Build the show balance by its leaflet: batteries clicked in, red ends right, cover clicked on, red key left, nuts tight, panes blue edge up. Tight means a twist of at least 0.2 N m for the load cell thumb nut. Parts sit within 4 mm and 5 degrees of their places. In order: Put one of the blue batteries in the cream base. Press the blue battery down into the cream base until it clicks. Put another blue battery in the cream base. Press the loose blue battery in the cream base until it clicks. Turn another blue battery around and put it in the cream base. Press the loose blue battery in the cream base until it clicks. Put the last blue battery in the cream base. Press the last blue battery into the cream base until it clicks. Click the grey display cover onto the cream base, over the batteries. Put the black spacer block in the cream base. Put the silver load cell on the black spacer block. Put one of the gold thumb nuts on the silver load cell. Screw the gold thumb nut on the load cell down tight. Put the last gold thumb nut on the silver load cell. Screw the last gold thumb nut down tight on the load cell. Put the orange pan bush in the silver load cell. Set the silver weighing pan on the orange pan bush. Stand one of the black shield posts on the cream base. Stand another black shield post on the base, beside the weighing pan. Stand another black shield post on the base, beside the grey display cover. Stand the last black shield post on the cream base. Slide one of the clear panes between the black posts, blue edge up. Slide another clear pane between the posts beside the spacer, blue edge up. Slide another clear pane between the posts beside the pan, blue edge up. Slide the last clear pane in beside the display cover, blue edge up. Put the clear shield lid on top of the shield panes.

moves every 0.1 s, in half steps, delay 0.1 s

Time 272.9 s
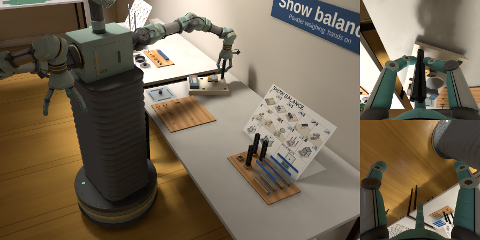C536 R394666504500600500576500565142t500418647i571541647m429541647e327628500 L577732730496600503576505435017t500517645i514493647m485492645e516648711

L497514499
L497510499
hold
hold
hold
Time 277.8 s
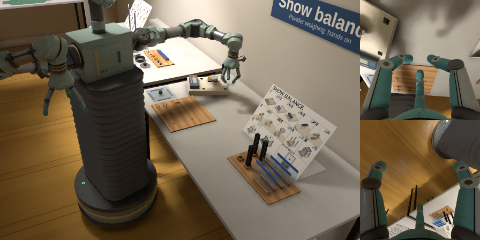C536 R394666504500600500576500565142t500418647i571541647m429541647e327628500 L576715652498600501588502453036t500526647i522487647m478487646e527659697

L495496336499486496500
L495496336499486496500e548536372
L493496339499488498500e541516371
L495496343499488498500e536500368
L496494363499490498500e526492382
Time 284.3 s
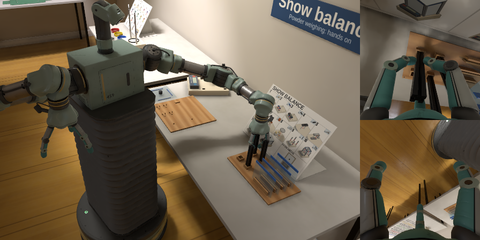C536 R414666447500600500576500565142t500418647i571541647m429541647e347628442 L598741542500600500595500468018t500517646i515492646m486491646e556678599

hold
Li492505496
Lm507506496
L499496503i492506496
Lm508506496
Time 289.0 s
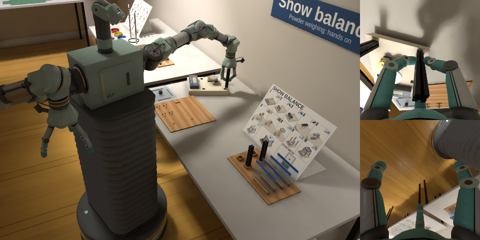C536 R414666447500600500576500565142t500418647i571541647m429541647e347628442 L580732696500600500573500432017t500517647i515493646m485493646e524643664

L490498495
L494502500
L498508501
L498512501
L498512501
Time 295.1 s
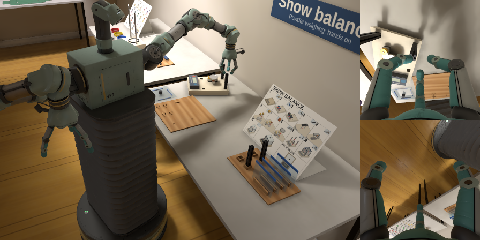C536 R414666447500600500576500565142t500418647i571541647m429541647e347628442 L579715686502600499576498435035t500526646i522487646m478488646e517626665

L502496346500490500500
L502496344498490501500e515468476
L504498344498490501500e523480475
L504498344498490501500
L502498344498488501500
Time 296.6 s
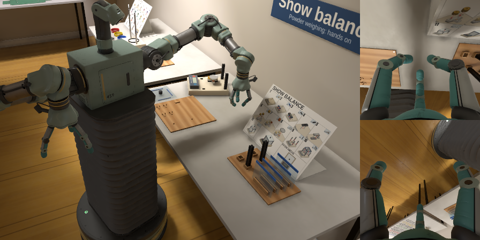C536 R414666447500600500576500565142t500418647i571541647m429541647e347629442 L582715593501600500588499452035t500526646i522487646m478488646e541634645

L500496430500494500500e534496447
L500496430498494501500e533460431
L500496423e530442419
L501496402498494501500e536438392
L502496376498492501500
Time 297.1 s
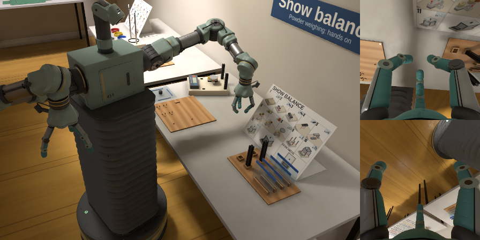C536 R414666447500600500576500565142t500418647i571541647m429541647e347628442 L582715577500600500590500455035t500526646i522487646m478488646e548628630

L502496353498490501500
L501498342498490501500
L500498341497490499500
L501498342497490499500
L501496349497490499500
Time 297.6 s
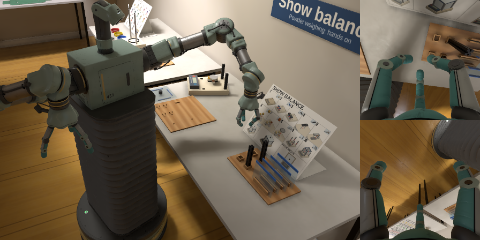C536 R414666447500600500576500565142t500418647i571541647m429541647e347628442 L583715546500600501593500462035t500526646i522487646m478488646e554622598

L502496357498492501500
L501496385498492501500e499528390
L500498417e498528422
L501498455e500522458
hold
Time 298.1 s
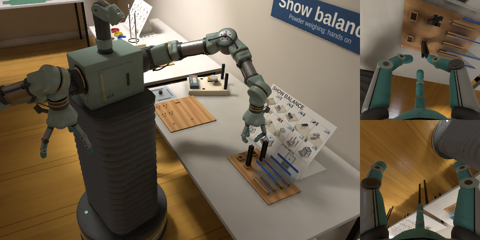C536 R414666446500600500576500565142t500418647i571541647m429541647e347629442 L584715520499600500595501467035t500526646i522487646m478488646e554626576

hold
L499498503
hold
hold
hold
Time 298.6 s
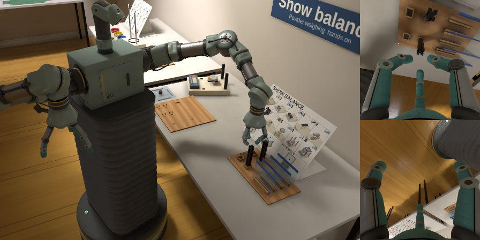C536 R414666447500600500576500565142t500418647i571541647m429541647e347629442 L584715518500600500595500468035t500526646i522487646m478488646e554626576

hold
hold
L499498504
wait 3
L507506508500496500500
L515512514
L515512514501496497500
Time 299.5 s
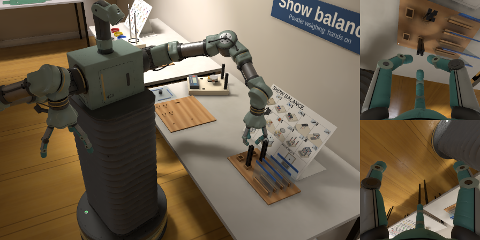C536 R414666447500600500576500565142t500418647i571541647m429541647e347629442 L585715519500600500595500468035t500526646i522487646m478488646e555627576

hold
hold
L499496503500500500500
hold
hold
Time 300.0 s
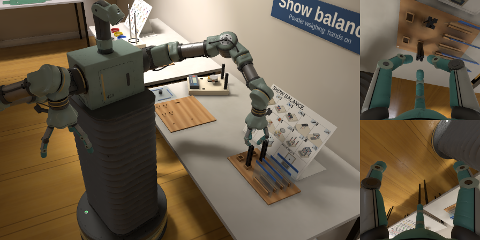C536 R414666447500600500576500565142t500418647i571541647m429541647e347629442 L587717520500600500595500469035t500526646i522487646m478488646e555628576

hold
R499502503 L499502503
R499512503e504514499 L499514503e501522496
R499530503e504532499 L499530503e501538496
R499548503e504550499 L499548503e501554496
R499560503e503558497 L498560501e502562493
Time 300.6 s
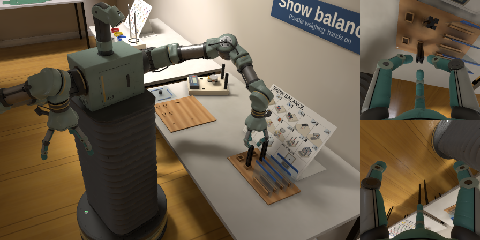C536 R414671447500600500576500565142t500418647i571541647m429541647e347633442 L587722520500600500595500470035t500526646i522487646m478488646e555632576

R499556503e503556497 L498558501e501560491
R499550503e504550499 L498550501e500554494
R499548503e504550499 L499546503e500552494
R499546503e504548499 L497544503e501552496
R499546503e504548499 L497544503e501552496
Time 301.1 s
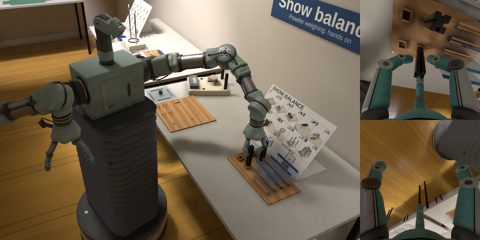C536 R414683447500600500576500565142t500418647i571541647m429541647e347645442 L587734520500600500595500469035t500526646i522487646m478488646e555644576

R498544501e504546499 L498544501e501552496
R498536501e504542499 L498536501e498546494
Re506528500 Le499532496
R499506503
L499498503
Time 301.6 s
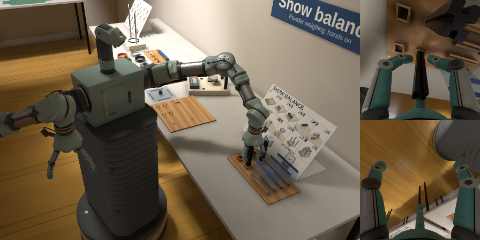C536 R414690447500600500576500565142t500418647i571541647m429541647e347652442 L587741520500600500595500470035t500526646i522487646m478488646e555652576

hold
hold
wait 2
L498500501
L498502501t500496500i497502500m503502500
Lt500489500i491506500m510505500
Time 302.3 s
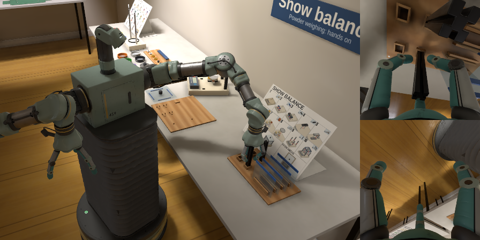C536 R414690447500600500576500565142t500418647i571541647m429541647e347652442 L587741520500600500595500469035t500526646i522487646m478488646e555652576

L499500503t500489500i491506500
Lt500498499i497502499m504502499
Lt500496497i493504496m507504496
Lt500493496i491505495m509505495
Lm508505496
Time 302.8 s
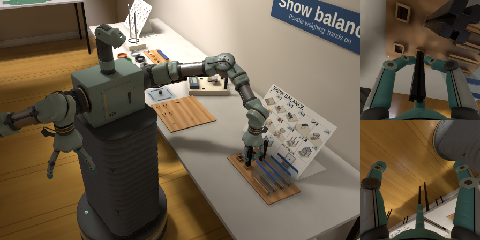C536 R414690447500600500576500565142t500418647i571541647m429541647e347652442 L587741520500600500595500469018t500518646i515492645m486492646e555652576

Li493504497
Li493505497
hold
Li492506496
Lt500493497m508505496
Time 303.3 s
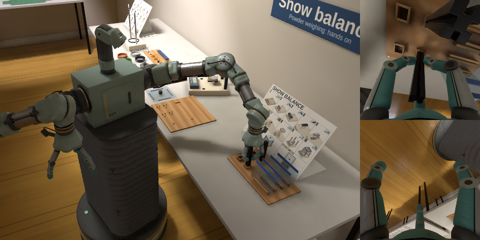C536 R414690447500600500576500565142t500418647i571541647m429541647e347652442 L587741520500600500595500469017t500517646i515491646m486492646e555652576

hold
L498492501m508506496
L498480501
L498468501
L499460503
L499458503
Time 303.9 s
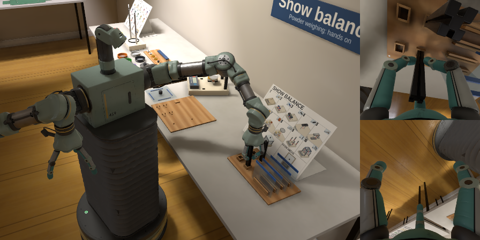C536 R414690447500600500576500565142t500418647i571541647m429541647e347652442 L587738520500600500595500469017t500517646i515492646m486492646e554650577

L497460503
L498468501
hold
Li492507495m507505496
L499496503
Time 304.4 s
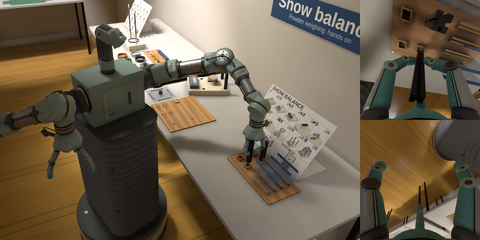C536 R414690447500600500576500565142t500418647i571541647m429541647e347652442 L587732520500600500595500469017t500517646i515492646m486492646e553647577

L499496503
hold
hold
B494502500
B482505500
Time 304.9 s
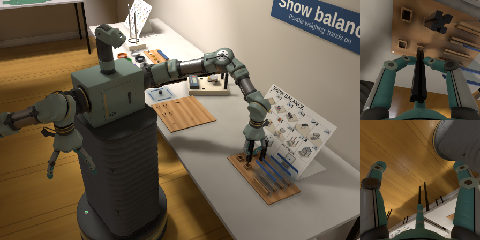C536 R414690447500600501576500565142t500418647i571541647m429541647e347652443 L587732520500600501595500469017t500517646i515492645m486492646e553646578

B469508500
B458511500
B449513500
Lt500492497i493507496m507506496 B442515500
B438516500
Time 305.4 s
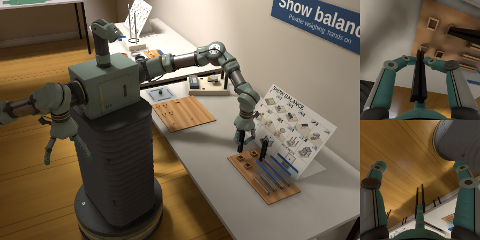C536 R402689469500600500576500565142t500418647i571541647m429541647e336652464 L576732543500600500595500470017t500517646i515492645m486492646e543646600

B437516500
B439516500
B444515500
B451513500
B461510500
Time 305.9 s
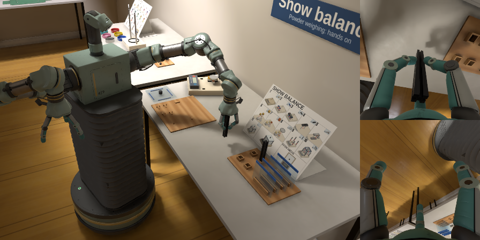C536 R388689498500600500576500565142t500418647i571541647m429541647e322652493 L562732571500600500595500470017t500518646i515493645m486493646e529647628

B472507500
B485504500
hold
hold
hold
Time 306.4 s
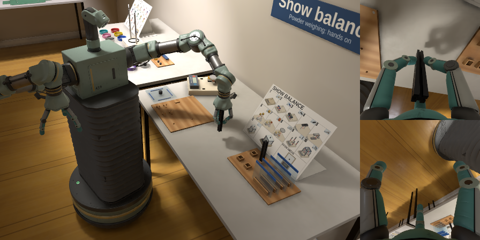C536 R386690504500600500576500565142t500418647i571541647m429541647e319652500 L559732578500600500595500469017t500518646i515493645m486493646e525647634

Lt500491496i493506496m506506497
hold
hold
hold
hold
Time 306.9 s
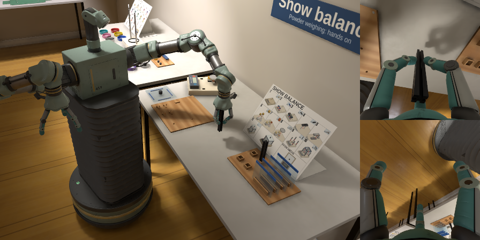C536 R385689505500600500576500565142t500418647i571541647m429541647e318652500 L558732578500600500595500470017t500517646i515493645m486493646e525647635

hold
hold
hold
hold
L496496525500502500500
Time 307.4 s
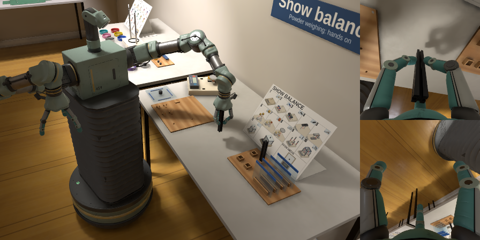C536 R385690504500600500576500565142t500418647i571541647m429541647e319652500 L558732578500600500595500469017t500517646i515493645m486493646e525647635

L493496551500506500500
L489494595500510500500
L484494629500514500500
L484494652500516500500
L483494661500518500500e488504655
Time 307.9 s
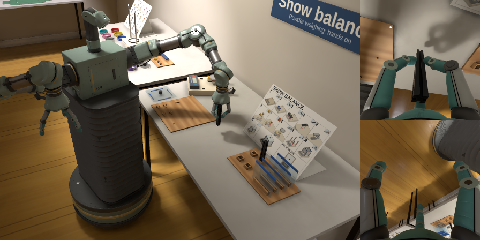C536 R385690504500600500576500565142t500418647i571541647m429541647e318652500 L556731598501600500593499463017t500517646i515493645m486493646e525643655

L482494664501518502500
L481494662501518502500
L482494647501516502500
L484494629501514502500e463546624
L485494614503514501500e464554606
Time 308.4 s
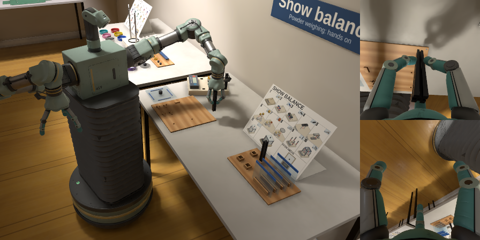C536 R385690505500600500576500565142t500418647i571541647m429541647e319652500 L553731630500600499587499451017t500517646i515493645m486493646e519649688

L488496602503512501500e463544587
L489496593502512499500t500490495i494507496m506506496e462516567
L489494589502510499500e459474546
L488492596502510499500e453438534
L485490618503512501500t500491496e442422534
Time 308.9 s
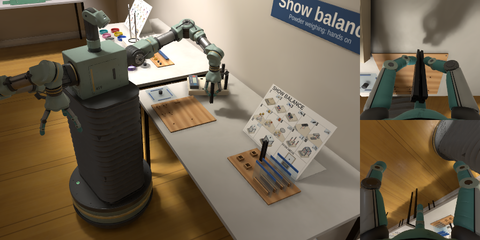C536 R385690505500600500576500565142t500418647i571541647m429541647e319652500 L551731650500600499583499444017t500517646i515493645m486493646e509651704

L484490640503514501500
L484492657500516500500
L483494659500516500500
L483498642500516500500
L486502615502512499500
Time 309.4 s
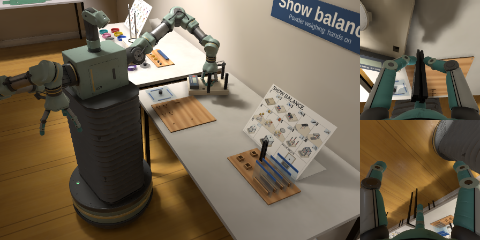C536 R385689505500600500576500565142t500418647i571541647m429541647e319652500 L548730681500600499576499435017t500517646i515493645m486493646e494638713

L488508581502508499500
L493514551502506499500
L495510527
hold
hold
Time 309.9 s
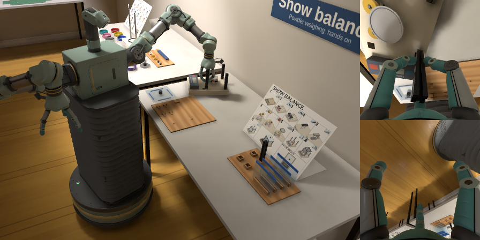C536 R385690505500600500576500565142t500418647i571541647m429541647e319652500 L547732693500600500572500431017t500517646i515493645m486493646e490638716

hold
Li494507497m505505497
hold
hold
L497496499
hold
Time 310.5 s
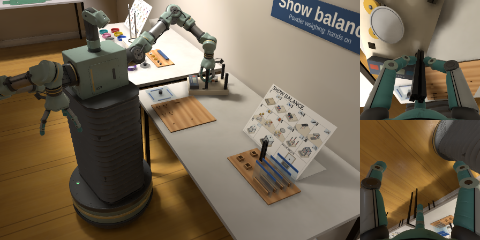C536 R385690505500600500576500565142t500418647i571541647m429541647e319652500 L547732692500600500572500431017t500517646i515493646m486493646e490638716

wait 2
L489496500503498501500
L481498500504494501500
L477498502504494501500
L477496502504494499500
hold
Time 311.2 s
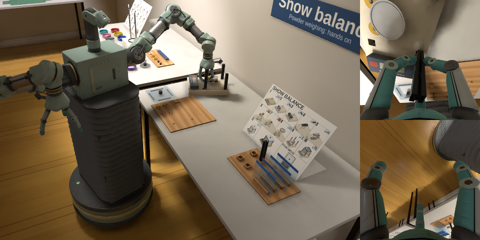C536 R385690505500600500576500565142t500418647i571541647m429541647e319652500 L544732693500600502574502433017t500517646i515493646m486493646e489636716

L492496501
L496504501
L498510501
L498514501
L498512501
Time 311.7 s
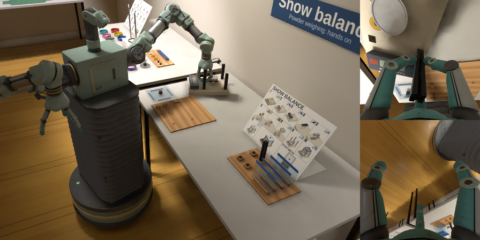C536 R385690505500600500576500565142t500418647i571541647m429541647e319652500 L543733693500600502575502434017t500517646i515493646m486493646e489637716

L498508501
hold
hold
hold
L496506499
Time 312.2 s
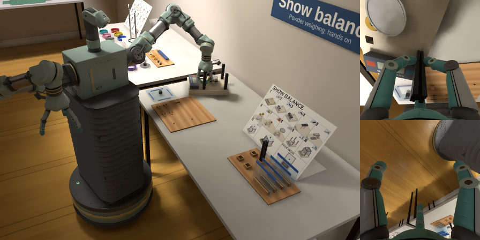C536 R385690505500600500576500565142t500418647i571541647m429541647e319652500 L543735693500600503575502434017t500517646i515493646m486493646e490637716

L496516499
L498520501
L498516501
L498510501i493507496m504505498
hold
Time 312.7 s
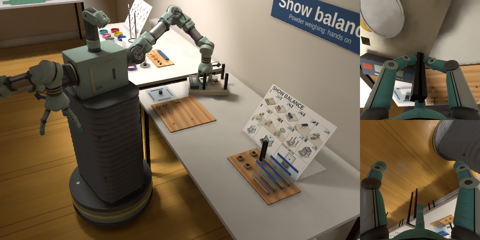C536 R385690505500600500576500565142t500418647i571541647m429541647e319652500 L543739693500600503575502434017t500517646i515493646m486493646e491639716

hold
Lt500493497i495505497m503504498
Lt500498499i498502499m501501499
Lt500501500i501500500m499500500
Lt500502500i502499500m498499500
Lt500503500i503498500m497498500
Lt500504500i504498500m496498500
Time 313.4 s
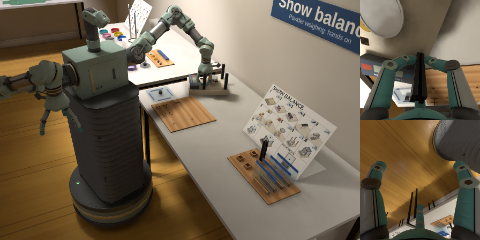C536 R385690505500600500576500565142t500418647i571541647m429541647e319652500 L543739693500600503575502434022t500520646i518492646m484492646e491639716

Lt500506500i505496500m494496500
hold
hold
hold
L498492501m499499501
L498476501
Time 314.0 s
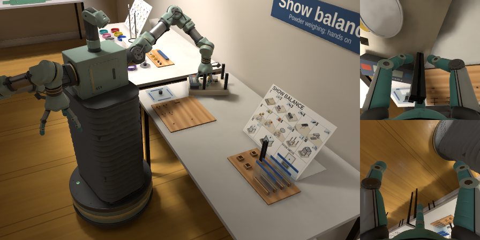C536 R385690505500600500576500565142t500418647i571541647m429541647e319652500 L543739693500600502575502434035t500526646i522488646m478488646e491639716

L498454501
L498432501
L498418501
L498412501
L497414499
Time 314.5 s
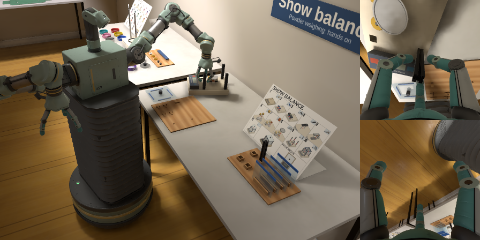C536 R385690505500600500576500565142t500418647i571541647m429541647e319652500 L543728693500600503575502434035t500526646i522488646m478487647e487632715

L499428492500498500500
L503446478500496500500e497482491
L509466442500492500500
L515480405498488501500
L520490372498482501500
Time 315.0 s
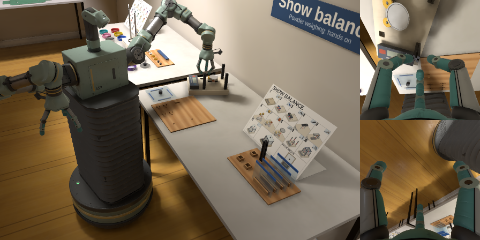C536 R385689505500600500576500565142t500418647i571541647m429541647e319652500 L544715687500600503577502436035t500526646i522488646m478487647e487628712

L521494352498480501500
L523498343497478499500
L524498341497478499500
L524498341497478499500
L524498341497480499500
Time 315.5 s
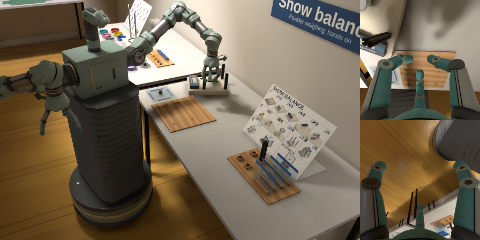C536 R385690504500600500576500565142t500418647i571541647m429541647e319652500 L550715655500600502586502448035t500526646i522488646m478487647e504631697

L524498343497480499500
L524498343496480499500
L523496343496478499500
L521498352496480499500
L516498379497484497500
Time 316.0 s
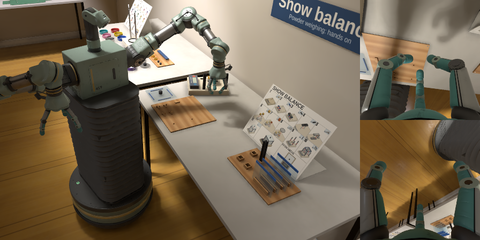C536 R385690504500600500576500565142t500418647i571541647m429541647e319652500 L555715621499600502593502463035t500526646i522488646m478487647e517630670

L511498413497490497500
L507496453
hold
L501496497
hold
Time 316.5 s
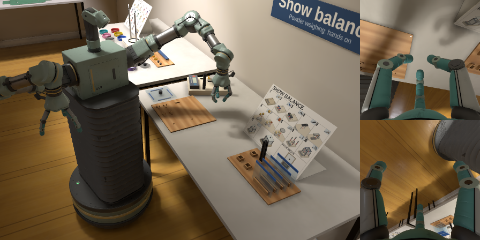C536 R385690504500600500576500565142t500418647i571541647m429541647e319652500 L557715606500600500595500468035t500526646i522488646m478487647e518630660

hold
hold
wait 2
L499498504
hold
hold
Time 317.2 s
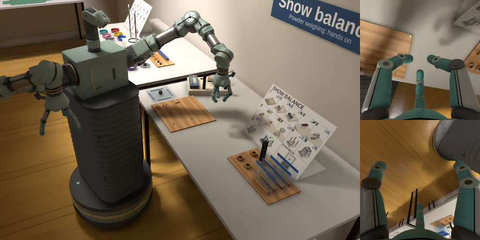C536 R385690504500600500576500565142t500418647i571541647m429541647e319652500 L557715607500600500595500468035t500526646i522488646m478487647e518630660

hold
hold
B502500500
B507499500
B515497500
B523495500
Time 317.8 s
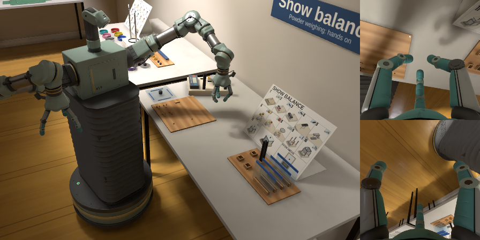C536 R386689503500600500576500565142t500418647i571541647m429541647e320652497 L559715605500600500595500468035t500526646i522488646m478487647e520630657

B531494500
B538493500
B543492500
B548490500
B553489500
